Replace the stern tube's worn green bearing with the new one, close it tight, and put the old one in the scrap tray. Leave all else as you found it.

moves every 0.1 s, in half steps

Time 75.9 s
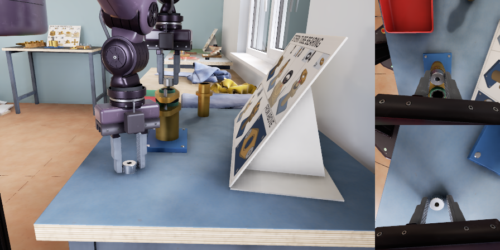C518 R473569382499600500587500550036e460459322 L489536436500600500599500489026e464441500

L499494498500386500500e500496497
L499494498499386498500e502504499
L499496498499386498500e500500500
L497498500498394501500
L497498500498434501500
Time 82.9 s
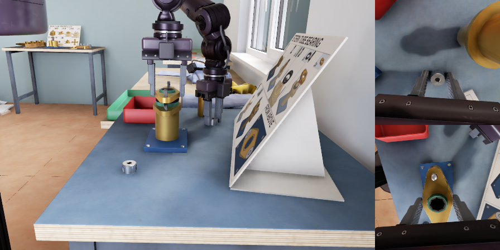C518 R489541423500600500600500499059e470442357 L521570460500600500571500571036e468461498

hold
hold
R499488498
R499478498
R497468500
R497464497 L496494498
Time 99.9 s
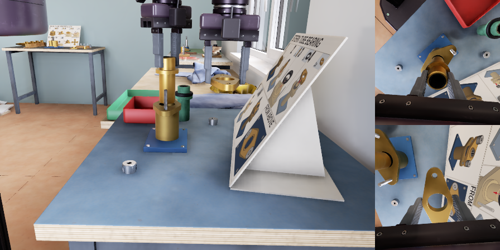C518 R520529400500600500600500499059e467437352 L489524422500600500571500570037e461427486

L497500503
L497502503
L498504501
L497506500
L497506500
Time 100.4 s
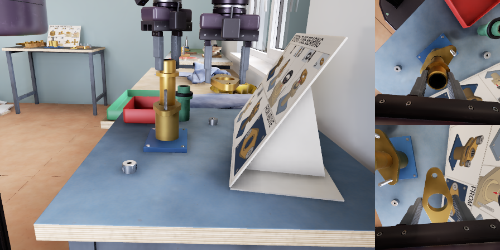C518 R520529400500600500600500499059e467437352 L489526422500600500571500570037e462428486

L496504501
L496504501
hold
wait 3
L498496501
L497496503
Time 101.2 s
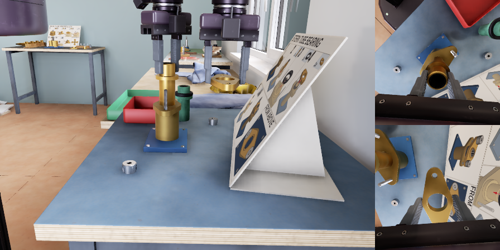C518 R520529400500600500600500499059e467437352 L489527422500600500571500570037e462428486

hold
hold
L498496501
hold
L496498501
L496506501
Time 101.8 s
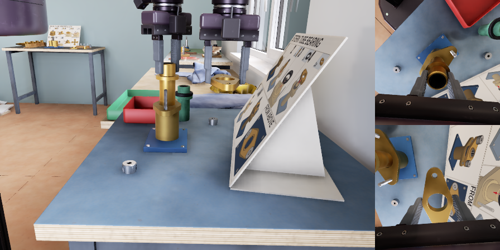C518 R520529400500600500600500499059e467437352 L489527423500600500571500570037e462429487

L497516500
L498528501
L497536503e511518491
L497538503e511520491
L498536501e511522491
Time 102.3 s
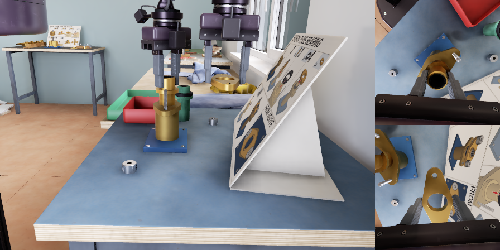C518 R520529400500600500600500499059e467437352 L489536423500600500571500570037e465433485

L497528503e508518491
L498518501
L497512500
L496508501
L497502503
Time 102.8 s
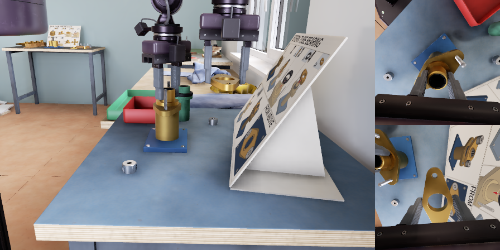C518 R520529400500600500600500499059e467437352 L489543423500600500571500570037e466436484

hold
hold
L498500501500500500515
hold
hold
hold
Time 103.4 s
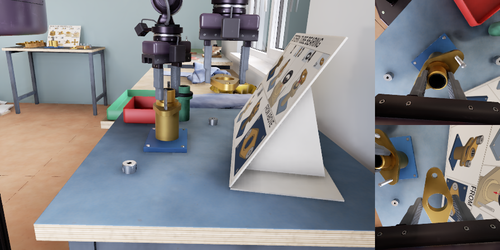C518 R520529400500600500600500499059e467437352 L489543423500600500571500570037e466437484

hold
hold
L494496499
L494486499
L496472501
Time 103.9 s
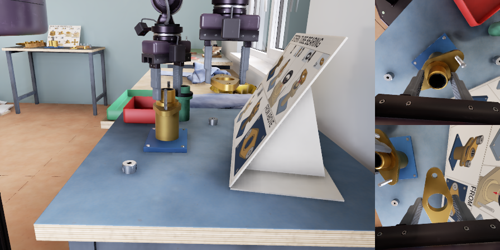C518 R520529400500600500600500499059e467437352 L489542423500600500571500570052e466436484

L498458504
L499448508500500500518
L504446533e482468528
L510450559e476468546
L514468582e476482562
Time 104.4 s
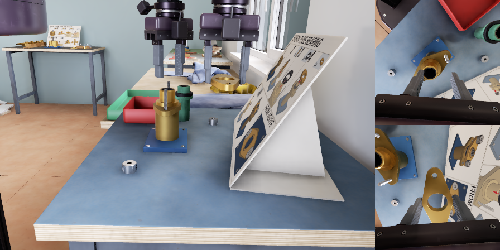C518 R520529400500600500600500499059e467437352 L491529429500600500571500570059e461428492

L515490597e477494569
L516506601e477502566
L518516600e479508559
L517524595e484526560
L517530590e489540559
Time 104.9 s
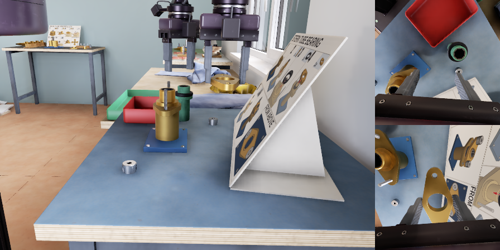C518 R520529400500600500600500499059e467437352 L495530454500600500571500570070e455430511

L513538575e494550549
L509540558e498544535
L502532534
L499522514
hold
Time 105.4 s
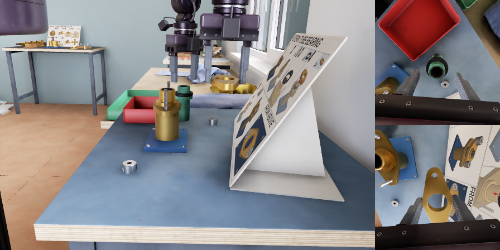C518 R520529401500600500600500499059e467437352 L499540470500600500571500570070e453439520

hold
L499498498
hold
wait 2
L497498497
L499498496
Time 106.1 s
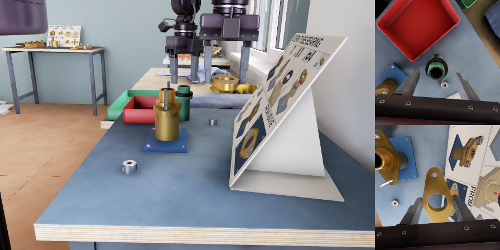C518 R520529401500600500600500499059e467437352 L499541470500600500571500570070e453439520

hold
hold
hold
L496508498
L495520497
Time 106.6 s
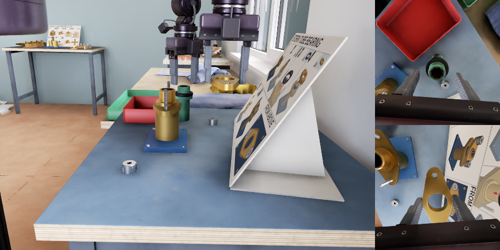C518 R520529401500600500600500499059e467437352 L499542469500600500571500570070e454439520

L496530498e512528498
L496534498e511540504
L497530500e510530500
L497522500
hold
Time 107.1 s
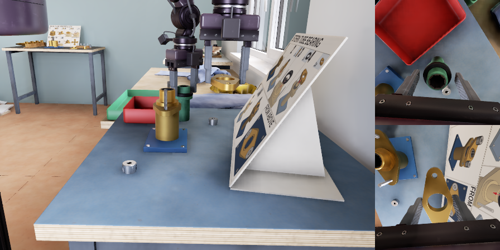C518 R520529401500600500600500499059e467437352 L498550469500600500571500570070e456446520

hold
hold
L497500500499500498483
hold
hold
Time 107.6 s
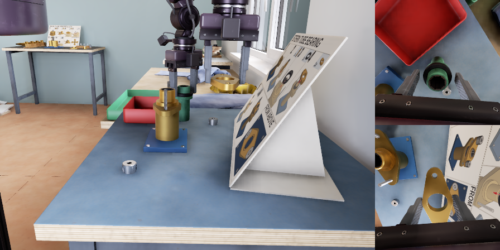C518 R520529401500600500600500499059e467437352 L498551469500600499571500570070e455446520

hold
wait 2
L497498500500500500496
hold
hold
L497486497
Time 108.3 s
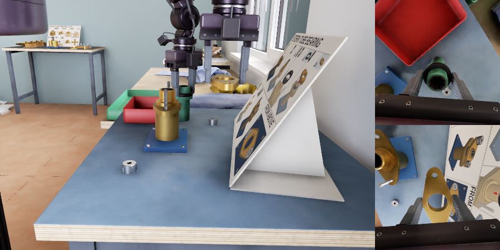C518 R520529401500600500600500499059e467437352 L498550469500600499571500570055e455446520

L497476497
L497468500
L497464500
L497460497
L495458488
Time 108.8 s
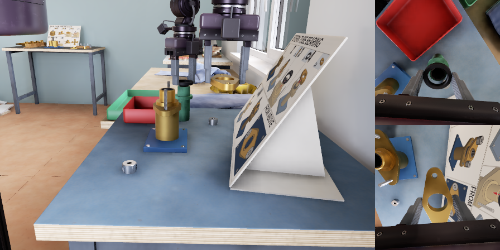C518 R520529401500600500600500499059e467437352 L498541469500600499571500570055e453443522

L492452465
L485448437e516472460
L479452416e525472446
L479462403e531482438
L478472399e533488431
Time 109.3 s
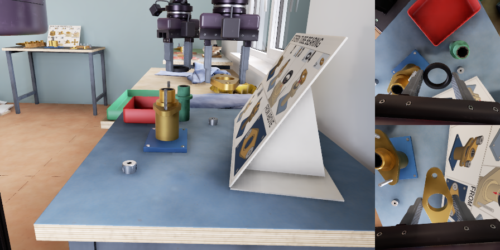C518 R520529400500600500600500499059e467437352 L494529449500600500571500570055e457436512

L477482397e531490422
L478492399500500500500e527482413
L479502403e522488414
L483518423e521508431
L486534449e519522453
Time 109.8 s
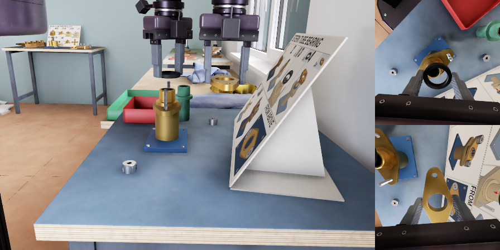C518 R520529400500600500600500499059e467437352 L489531424500600500571500570055e464434490

L492532475
L496524495
L498512504
hold
hold
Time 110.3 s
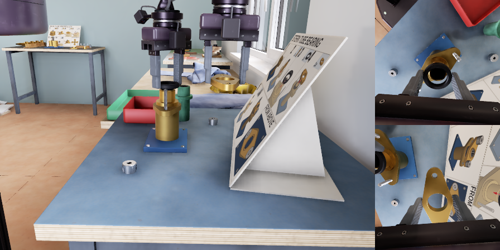C518 R520529400500600500600500499059e467437352 L489535422500600500571500570055e466437487

hold
hold
hold
hold
L497500503
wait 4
L498500501
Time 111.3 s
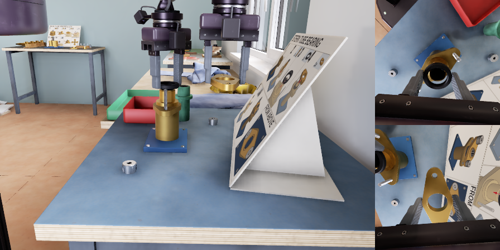C518 R520529400500600500600500499059e467437352 L489536423500600500571500570055e466437488

L498504501
L497508500
L497508500
L498508501
L497508503
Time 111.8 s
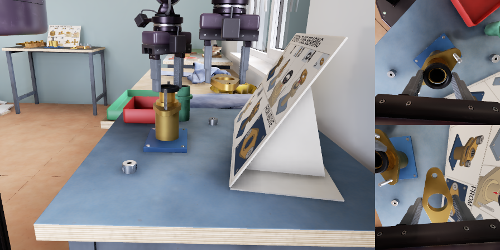C518 R520529400500600500600500499059e467437352 L489538423500600500571500570055e467438487

L498512501
L497510500
L497508500
L497508500
L497508503
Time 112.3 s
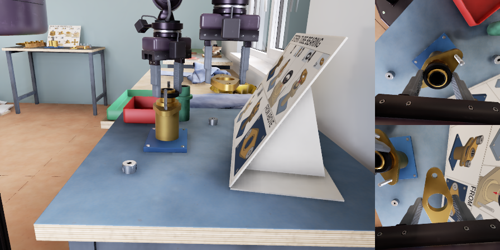C518 R520529400500600500600500499059e467437352 L489541422500600500571500570055e467440487

L497508503
L498510501
L497510500
L497508500
L497506500
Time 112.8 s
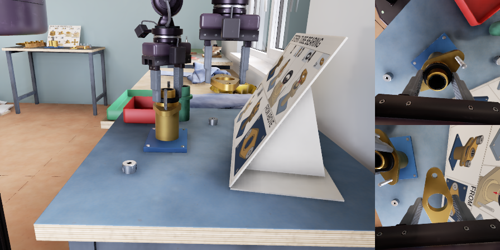C518 R520529400500600500600500499059e467437352 L489544423500600500571500570055e468442486

hold
hold
L498500501500500500510
L498500501500500500509
hold
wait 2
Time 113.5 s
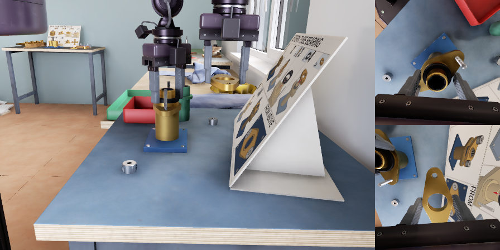C518 R520529400500600500600500499059e467437352 L489544423500600500571500570064e468442487

hold
L496496501
L496484501
L497468500
L498456501
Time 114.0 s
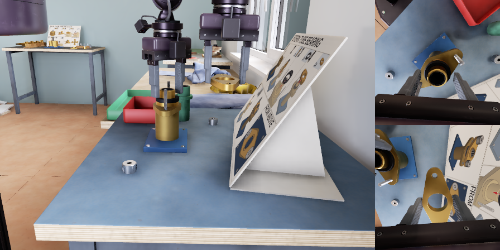C518 R520529400500600500600500499059e467437352 L489540423500600500571500570064e467440487

L503448510500500500478e489472506
L523448531e484466518
L542456556
L556474573
R497494503 L565494581
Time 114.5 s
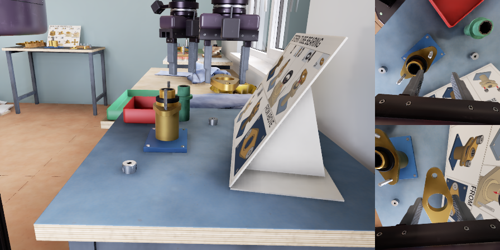C518 R520529400500600500600500499059e467437352 L498529433500600499571500570054e463434495

R495484504 L565514581
R488474507 L562530578
R465472521 L557548572
R441478536 L550564563e513534497
R424488550 L539578551e518546490
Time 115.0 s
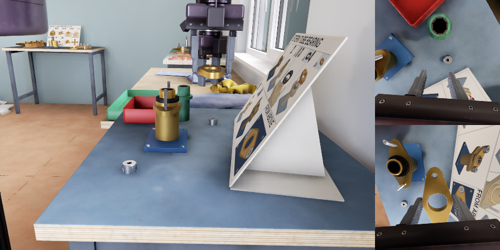C518 R512524407500600500600500499059e466434351 L517542455499600499571501570042e464440500

R419498556e500494513 L530586540e522568495
R418508558 L519586526e519570492
R423516554 L509576514
R432522543 L503552503
R447524533 L500530500
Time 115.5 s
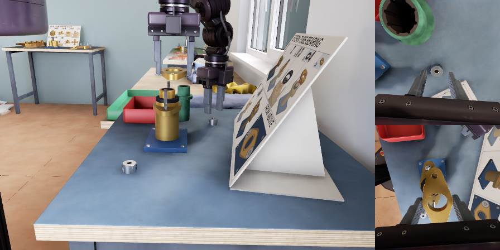C518 R492529421500600500600500499059e467435354 L521562460500600499571501570042e467454499

R468524518 L497512497e503520497
R485518507 L496502498502498499500
R496508501
hold
hold
R496496498
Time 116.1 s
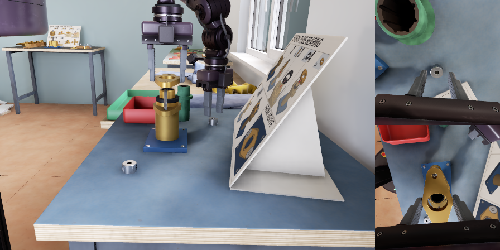C518 R489533423500600500600500499059e468437356 L521563460500600500571500571042e468456499

hold
hold
R499498498
R499500498
R497502497
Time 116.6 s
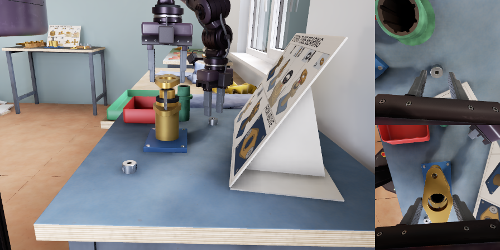C518 R489533423500600500600500499059e468438356 L521563460500600500571500571042e468456499

R496504498
R497506500
R497506500
R499506498
R497508497
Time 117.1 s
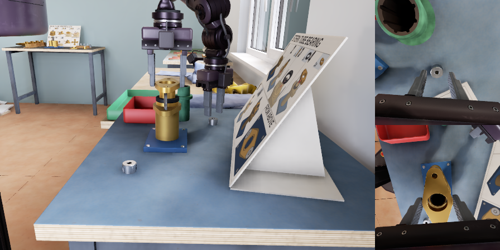C518 R489536423500600500600500499059e469439357 L521563460500600500571500571042e468456499

R496508498
R497506500
R497506500
R497506500
R497506500
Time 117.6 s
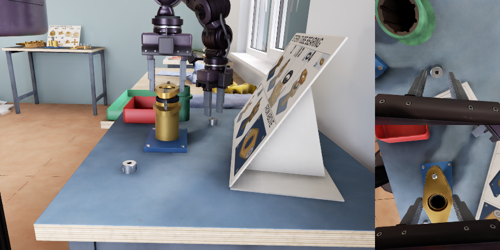C518 R489539423500600500600500499059e469441357 L521563460500600500571500571042e468456499

R499506498
R499506498
R497506497
R497506497
hold
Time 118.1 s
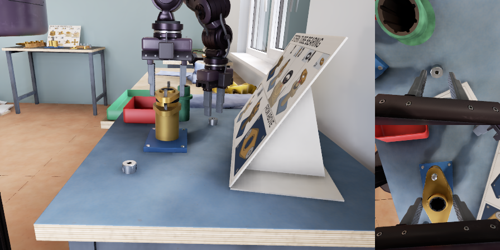C518 R489541423500600500600500499059e470442357 L521563460500600500571500571042e468456499

hold
R497500500500502500512 L497506500
L496514498
L497522497
L499526498
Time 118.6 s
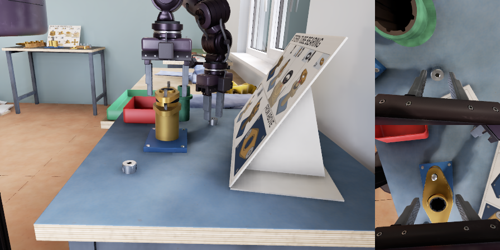C518 R489541423500600500600500499071e470442357 L521567460500600500571500571042e468458499

L497520500
L497512500
L497504500
hold
L496498498500500500460
L499500498500500500460
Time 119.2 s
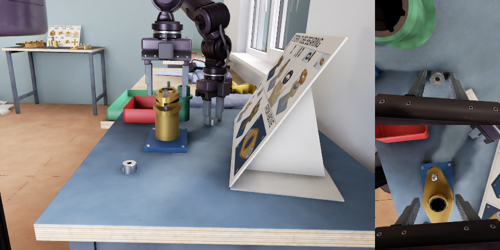C518 R489541423500600500600500498071e470442357 L521569460500600500571500571042e468460498

L499500498500500500460
hold
hold
L497498500500500500472
hold
hold
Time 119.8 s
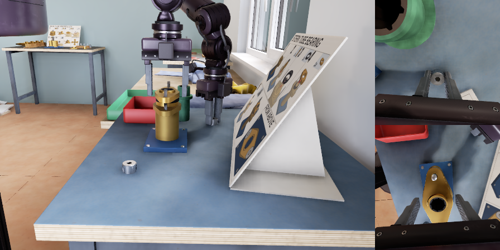C518 R489541423500600500600500498071e470442357 L521570460500600500571500571026e468460498

hold
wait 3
R499486498 L497484500
R497472497500498500500 L496468498
R494456492502494499500 L492442494500498500500
R490446482502490499471 L484422490500494500500
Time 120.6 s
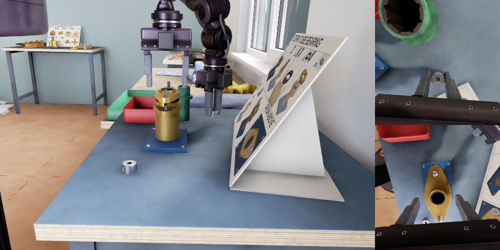C518 R489534422500600501600500502071e469439355 L520561459500600500570500572026e468457500

R480448454500480500500 L475408482500488500500e490450510
R468458427500472500500 L465408474500486500500e489450509
R463480411500472500500 L456414466501486502500e488456507
R463504406498474501500 L448422460501486502500
R466526409498476501500e468504427 L442430455500484500500
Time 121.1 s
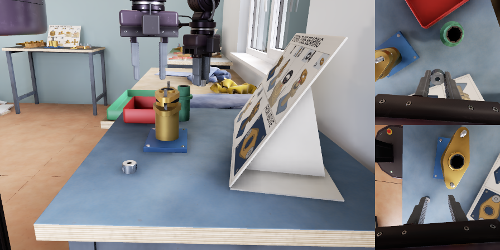C518 R481529400500600500597500526042e461433336 L509537451501600500560499580026e464444504

R468542417500476500500 L436438451500484500500e491464495
R470558429500478500500 L431450448500482503500e493460482
R473572439498480501500 L428464445500480503500e497474481
R480584454498482501500 L436490451500480500500e504496483
R486590467499484498500 L449512464500480500500e510510484
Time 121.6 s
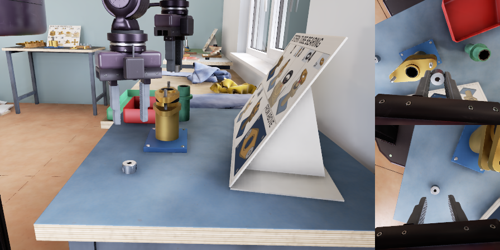C518 R474548383500600500590500544042e456440323 L491529437501600501544499590026e462436502

R492582481499486498500e514560491 L471522480498486501500
R494568489500490500500e508570485 L488520495498494501500
R496546495e504554489 L496512501
R497526500e504532499
R497510503e503516500
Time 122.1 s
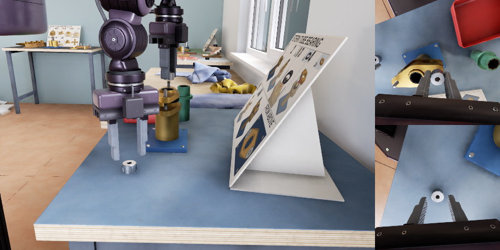C518 R473562381500600500587500549042e458454320 L489533435500600500540500592026e463439501

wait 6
R498498501
hold
hold
hold
R498500501 L497500500
L497504500
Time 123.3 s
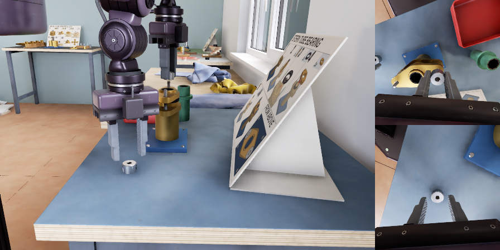C518 R473563381500600500587500549042e458455320 L489533435500600500540500592026e463439500

L498506501
L498508501
L497508503
L496508501
L497508500
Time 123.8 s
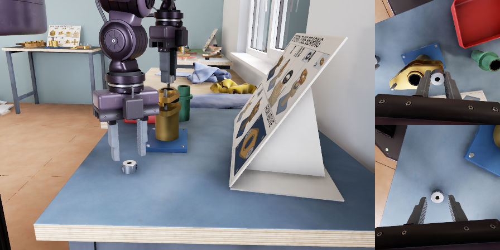C518 R473563381500600500587500549042e458455320 L489535435500600500540500592026e464440500

L498506501
L498506501
L497504500
L497502500
hold
hold
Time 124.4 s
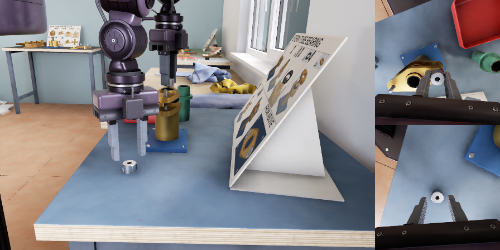C518 R473563381500600500587500549042e458455320 L489536436500600500540500592026e464441500

L497502500499548498500
L497502500500596500500e497480490
L497502500500614500500
L497502500500616500500e495478488
L497502500500616500500e494474484
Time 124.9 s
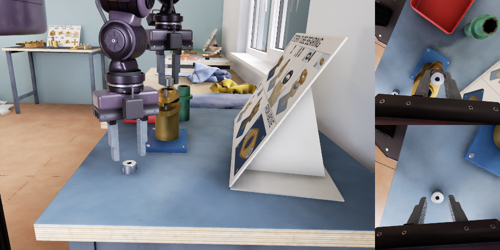C518 R473563382500600500587500549042e458455320 L489537436500600500593500536026e463436498

L497502500500616500500
L497502500500616500500e493474482
L497502500500614500500
L497502500500614500500
L497502500500616500500e492472475
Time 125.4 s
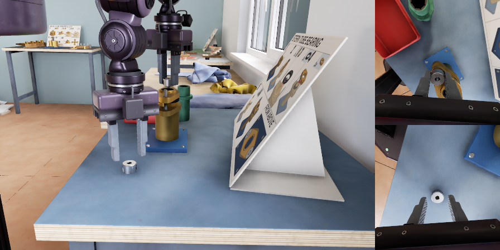C518 R473563381500600500587500549042e458455320 L489537436500600500582500443026e461429494

L497502500500616500500
L497502500500614500500e497492487
L497502500500614500500e502504496
L497502500500616500500e502502496
L497502500500614500500e503504497
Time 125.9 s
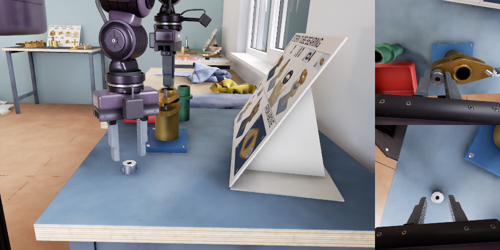C518 R473563382500600500587500549042e458455320 L489537435500600500476500403026e459425491

L496502501500614500500e503502495
L496502501500614500500e503504497
L496502501502614499500e502504496
L497502500502614499500e503504497
L497502500500616500500e505504496
